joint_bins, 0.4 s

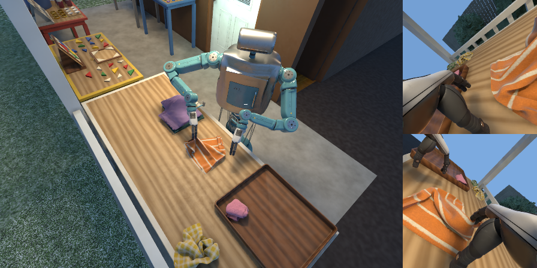R joints 56 68 -71 127 35 -47 47, 457 -225 904, 13 6 -99, 90 42 15, 96, tips 15 -9 124, 21 106 123, 4 103 125. L joints 55 23 -73 114 9 -94 75, 484 55 896, 15 1 -99, -99 -3 -15, 90, tips 15 6 124, 21 -100 126, 4 -99 125. Torso joints 311. Base. Camera 1300 96 1970, -61 -19 -77, -35 94 4

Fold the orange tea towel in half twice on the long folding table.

128 128 128 128 128 128 128 255 128 128 128 128 126 129 128 128 128 128 128 128 128 128 128 128 238 128 128 128 128 128 128 128 128 128 128 128 128 128
